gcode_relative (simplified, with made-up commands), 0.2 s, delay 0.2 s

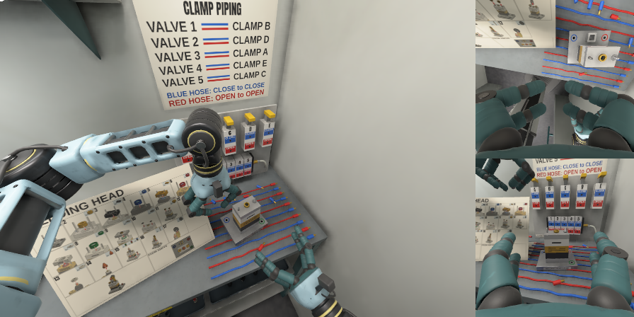R 360 -70 1010, 76 64 7, 64 -77 -1, 112, tips 19 -66 131, 19 66 131, -19 66 131, -19 -66 131. L 388 111 1105, 0 1 -100, 64 -77 -1, 23, tips 19 20 109, 19 -19 109, -19 -20 109, -19 20 109. Base. Camera 142 6 1473, 77 13 -62, 16 -99 -1

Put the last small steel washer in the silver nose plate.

T1 G91 G1 X-0.4 Y0.5 Z0.2
T2 G91 G1 X-0.4 Y0.5 Z0.1 A-0.1 B-0.1 C0.0 S23.1
M100 (base) -31.7 37.0 0.0
